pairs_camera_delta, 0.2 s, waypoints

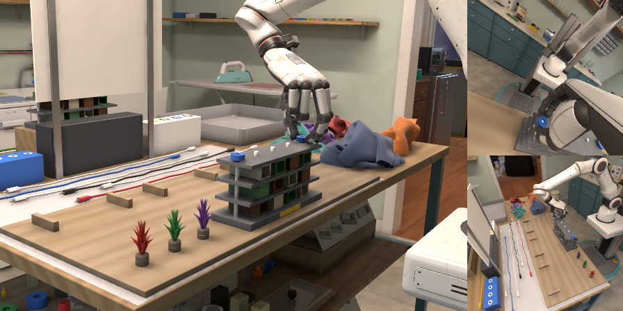R 158 -50 1212, 0 98 20, 66 15 -73, 34, tips 22 38 176, 34 94 178, 9 94 178, -14 56 91, -30 55 83. Base. Camera 1233, 3 -97 -23

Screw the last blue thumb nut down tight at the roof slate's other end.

position x=+0 y=+2 z=+0 rotation rx=-0.3 ry=-0.4 rz=-0.1 grip=+3 thumb thumb_x=+2 thumb_y=-4 thumb_z=+2 index index_x=+0 index_y=+0 index_z=+0 middle middle_x=+0 middle_y=+0 middle_z=+0 ring ring_x=+0 ring_y=+1 ring_z=+2 little little_x=+0 little_y=+0 little_z=+1 | base forward=+0 left=+1 turn_left=+0.0
